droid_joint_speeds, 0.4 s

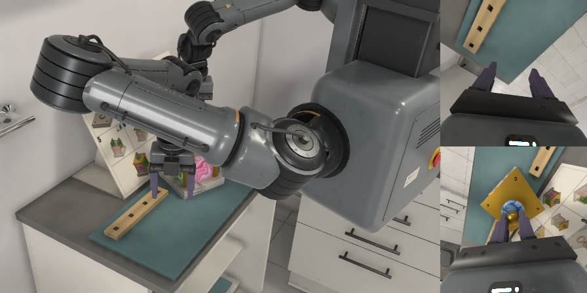R joints 116 3 -115 85 -69 28 -150, 502 10 204, 0 0 -100, 62 78 0, 24. L joints 120 44 -123 134 -67 8 -49, 354 205 149, 0 0 -100, -70 -71 0, 70. Torso joints 587. Camera -307 769 824, 58 -62 -53, -71 -70 6

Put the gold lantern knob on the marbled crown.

[-0.01, 0.01, 0.00, 0.01, 0.01, -0.01, 0.00, 0.99, 0.00, 0.00, 0.00, 0.00, 0.00, 0.00, 0.00, 0.26, 0.001]
